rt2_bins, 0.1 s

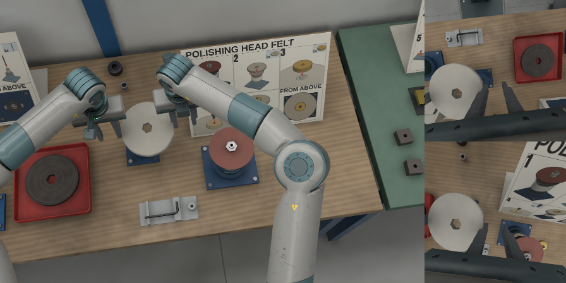R 702 -124 187, 1 -1 -100, 5 -100 1, 39. L 693 81 186, -1 1 -100, -5 100 1, 38. Base. Camera 185 -130 1313, 37 -5 -93, -14 -99 0

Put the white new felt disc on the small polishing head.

0 121 114 130 128 127 124 176 125 114 130 128 127 125 176 128 128 128
